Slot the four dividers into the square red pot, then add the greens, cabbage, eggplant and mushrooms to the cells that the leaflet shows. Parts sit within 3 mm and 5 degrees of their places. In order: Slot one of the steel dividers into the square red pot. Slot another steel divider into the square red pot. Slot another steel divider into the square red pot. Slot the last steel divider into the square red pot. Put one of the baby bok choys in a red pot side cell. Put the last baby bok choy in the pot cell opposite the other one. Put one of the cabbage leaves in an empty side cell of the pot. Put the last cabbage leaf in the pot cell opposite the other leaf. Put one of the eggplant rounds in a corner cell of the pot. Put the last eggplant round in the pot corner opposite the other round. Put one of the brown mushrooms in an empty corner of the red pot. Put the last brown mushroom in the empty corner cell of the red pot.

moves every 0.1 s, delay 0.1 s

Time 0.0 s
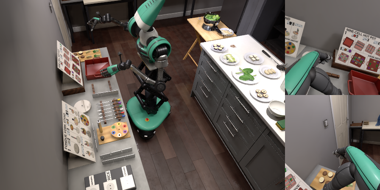C548 R376760708430567477459488590096t515488623i521606624m504606625r487607622l472604602e464784747 L424794592448559561577503563096t515512623i521394624m504394625r487393622l472396602e538816563

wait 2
Li501500500r500511501l500502501
Li502500500m501500500r500542494l502524507
Lm502500500r502564467l506554496
Lr503552448l507561468
Li501500500r502524456l504538454
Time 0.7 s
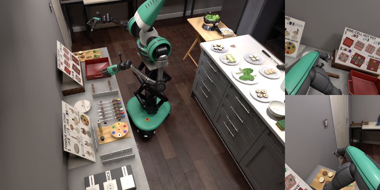C548 R376760708430567477459488590096t515488623i521606624m504606625r487607622l472604602e464784747 L424794592448559561577503563096t515512623i523395624m505394625r488437614l474422609e538816563

Ll502512463
Lr500500495l500500483
Lr500499495l501500494
Lr500499496
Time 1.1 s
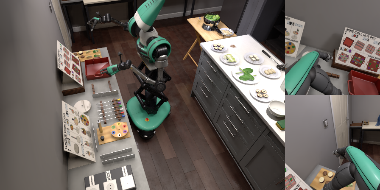C548 R376760708430567477459488590096t515488623i521606624m504606625r487607622l472604602e464784747 L424794592448559561577503563096t515512623i524395624m506394625r490461570l479461562e538816563

Ri501500500r500489501l500498501
Ri502500500m501500500r500458494l502476507
Rm502500500r502436467l506446496
Rm502500500r503449447l507439468
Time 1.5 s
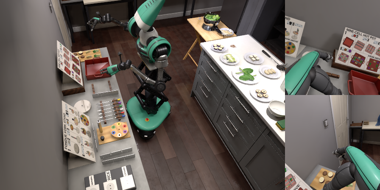C548 R376760708430567477459488590096t515488623i522605624m504606625r487591622l472598605e464784747 L424795592448559561577503563096t515512623i524395624m506394625r490460567l479461559e538816563

Ri501500500r502476456l504462454
Rl502488463
Rl500500483
Rr500501495l501500494
